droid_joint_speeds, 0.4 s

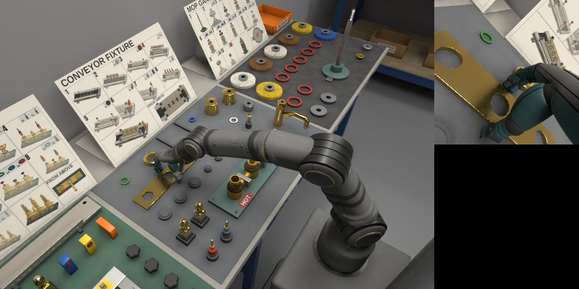R joints -46 24 -38 97 16 27 3, 566 128 12, 1 3 -100, 100 2 1, 65, tips 12 0 105, 20 78 105, 5 77 105. Torso joints 352. Base. Camera 85 541 779, 41 -56 -72, -81 -59 -1

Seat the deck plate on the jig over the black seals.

[0.00, 0.00, 0.00, 0.00, 0.00, 0.00, 0.00, 0.41, 0.000, 0.012, -0.001, 0.000, -0.016, 0.000, 0.001, -0.014, -0.001, -0.001, 0.000, 0.000, 0.000]
